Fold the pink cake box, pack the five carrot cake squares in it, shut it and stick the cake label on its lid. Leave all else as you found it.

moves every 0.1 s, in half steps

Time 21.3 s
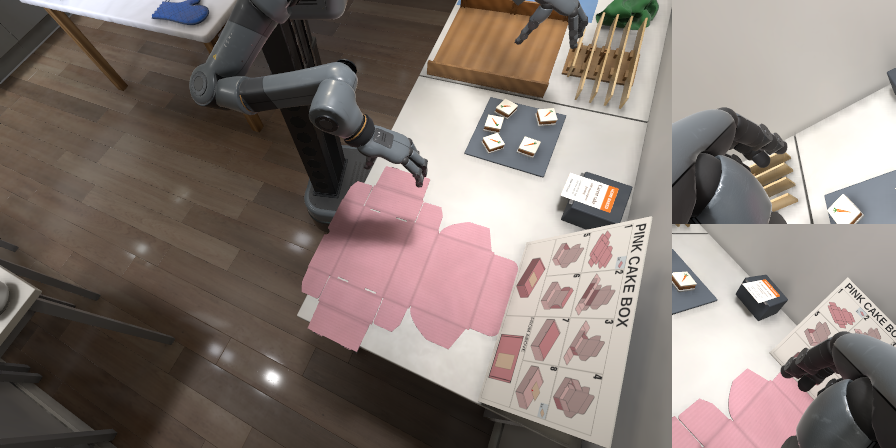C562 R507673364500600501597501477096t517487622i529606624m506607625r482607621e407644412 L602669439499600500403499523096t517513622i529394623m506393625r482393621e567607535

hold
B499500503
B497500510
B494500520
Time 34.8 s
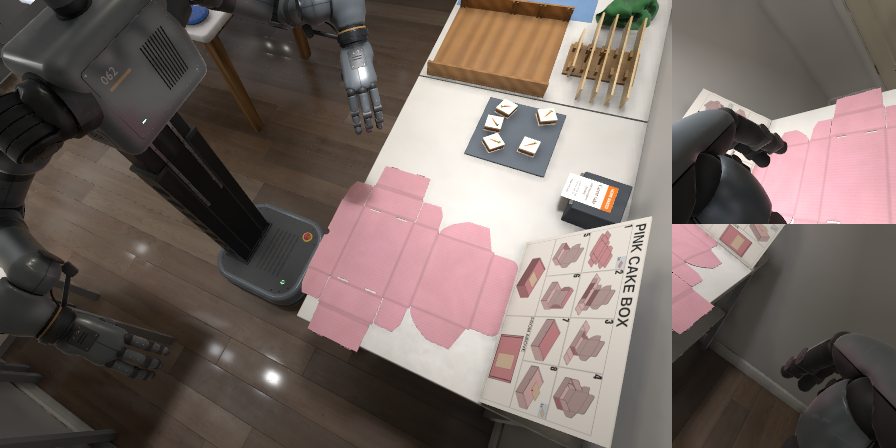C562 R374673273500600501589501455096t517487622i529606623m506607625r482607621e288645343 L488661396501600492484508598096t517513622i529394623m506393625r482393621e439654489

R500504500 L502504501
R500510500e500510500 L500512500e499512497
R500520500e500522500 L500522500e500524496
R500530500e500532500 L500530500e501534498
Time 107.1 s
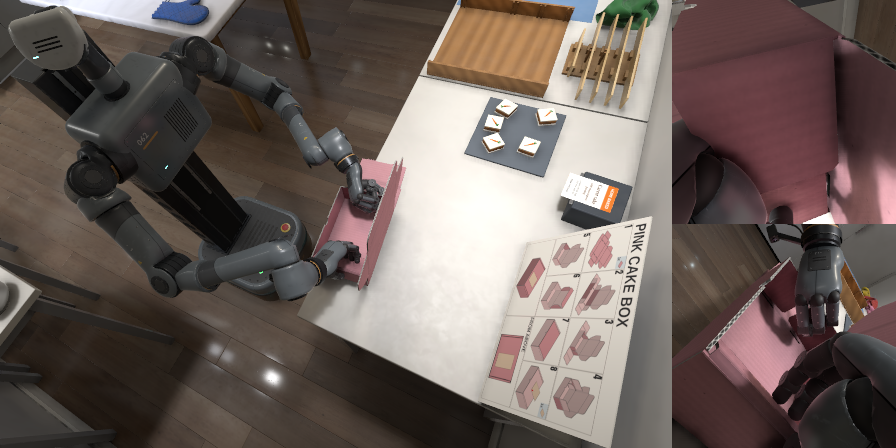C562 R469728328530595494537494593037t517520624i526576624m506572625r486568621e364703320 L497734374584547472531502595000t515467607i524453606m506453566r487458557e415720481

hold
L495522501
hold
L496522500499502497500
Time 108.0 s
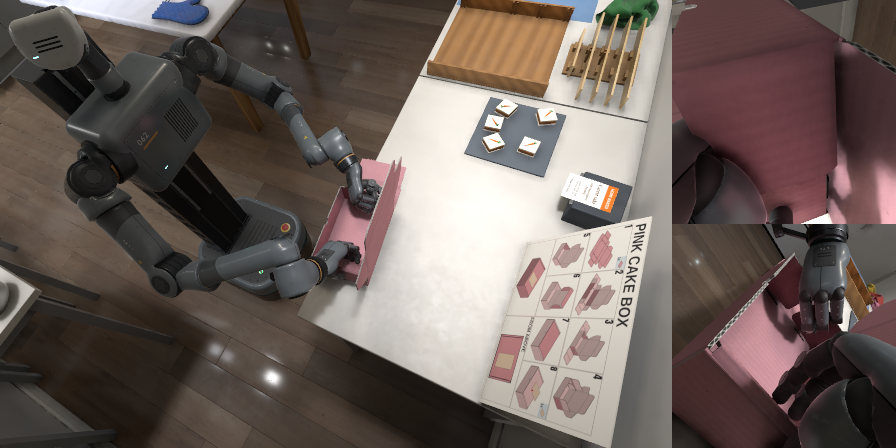C562 R469729328529595492538496593037t517521624i526576624m506572625r486568621e364703320 L497735374583548472531502595000t515467607i524453607m506453566r487458557e415720481

R504514498488502505500
R503514495487502506500
R503514495487500506500
R503512495488500505500
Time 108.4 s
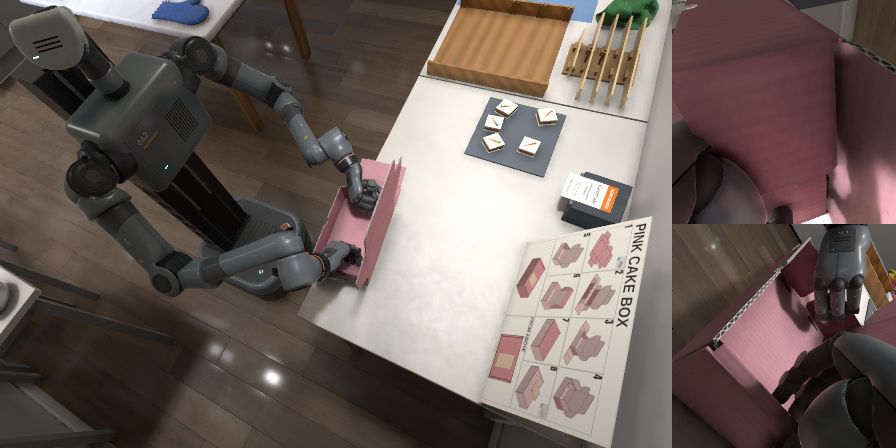C562 R470731327526595484539505592036t517521624i526576624m506572625r486568621e365702320 L497735374583548472531502595000t515467607i524453607m506453566r487458557e415720481

R503512495488502505500
R505512496487504506500
R505514496485504505500t500495500m500504500r499508500
R505514496486506504500
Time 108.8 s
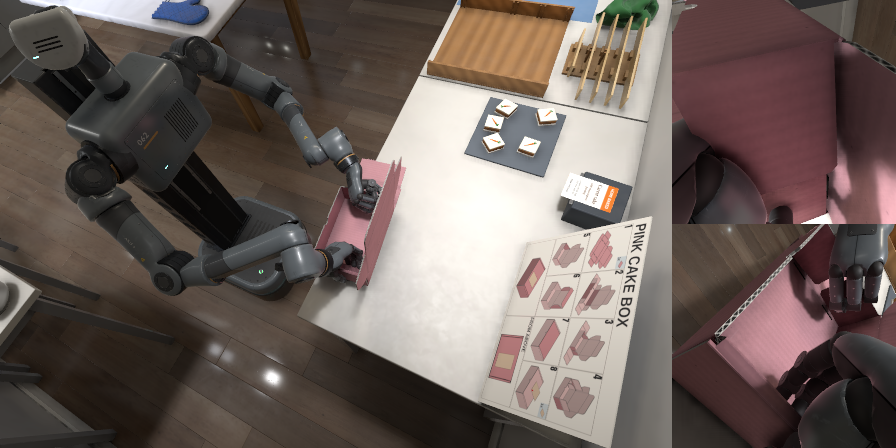C562 R470734326521594473540517590036t517522624i526576624m506573625r485570621e367701320 L497735374583548472531502595000t515467607i524453607m506453566r487458557e415720481

R504512498488504505500m500504500
R504508498494502503500m500501500
hold
hold
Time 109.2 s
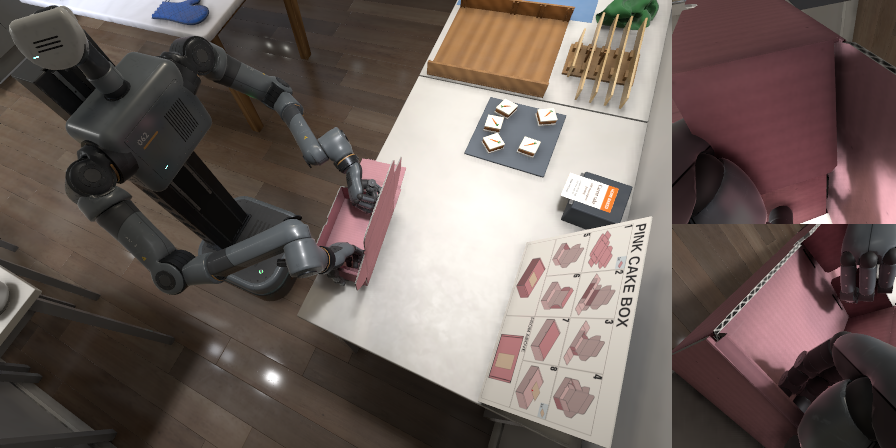C562 R470735326519593468542523588042t517518624i526576624m506577625r485576621e368701320 L497735374583548472531502595000t515467607i524453607m506453566r487458557e415720481

R502506497495504501500t500502500i500501501m500498500r500499500
R504510493491506504500t500506500m500494500r500495500
R505508496494504503500
Rt500505500i500499500m500500499r500495500
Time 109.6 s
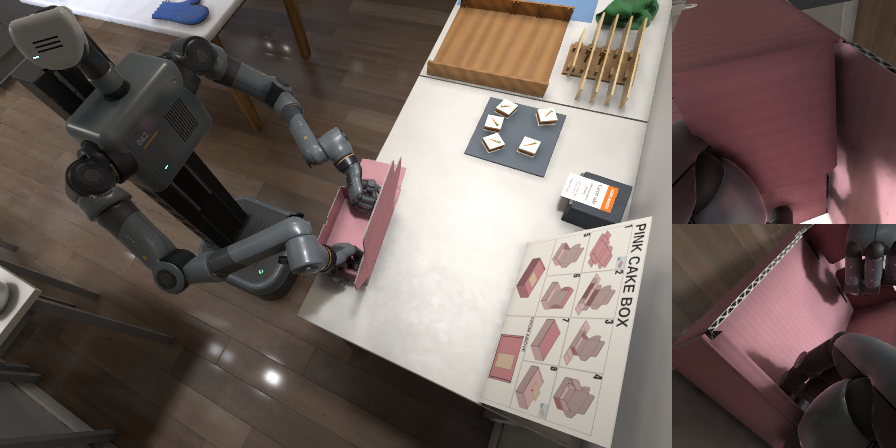C562 R470736325516592463543527586038t517521624i526577625m506574625r485573621e368701321 L497735374583548472531502595000t515467607i524453607m506453566r487458557e415720481

Rt500505499m500501499r500495500
Rt500505500r500495500
R502504497r500495500
Rt500503500r500500499
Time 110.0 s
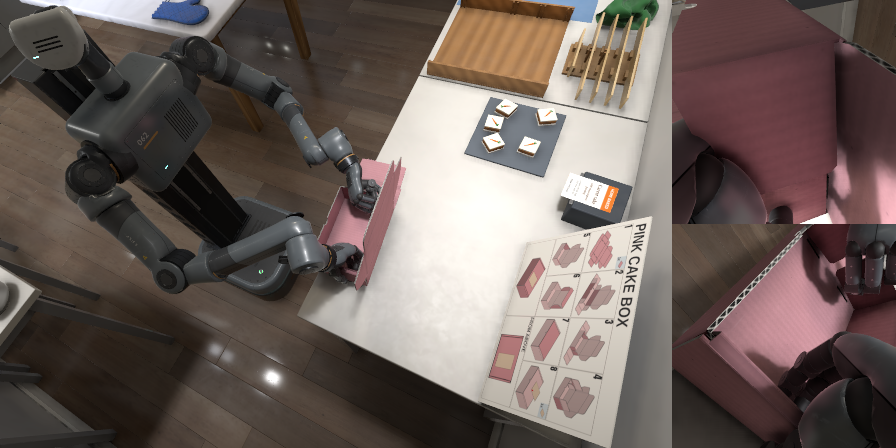C562 R471736325516591463544527586032t517527624i526577625m506575624r486568621e368701321 L497735374583548472531502595000t515467607i524453607m506453566r487458557e415720481

Rt500503500r500501500
Rt500504500
hold
Rt501511496i499491498m500496499r500498499
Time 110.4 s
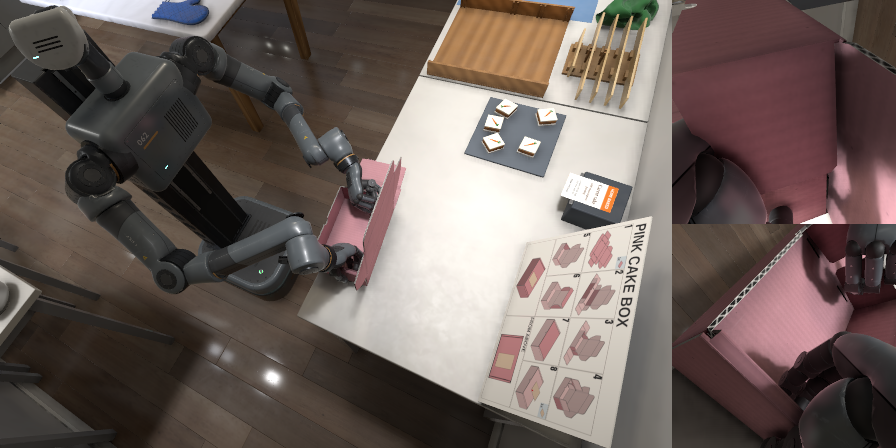C562 R470736325516591463544527586029t517530624i526577625m506575624r485570621e368701321 L497735374583548472531502595000t515467607i524453607m506453566r487458557e415720481

Rt502524490i499482496m500492498r500496499
Rt504533484i498477494m500489497r500494498
Rt503526488i499486496m500494498r500498500
Rt504526487i499489497m500496499r500502501
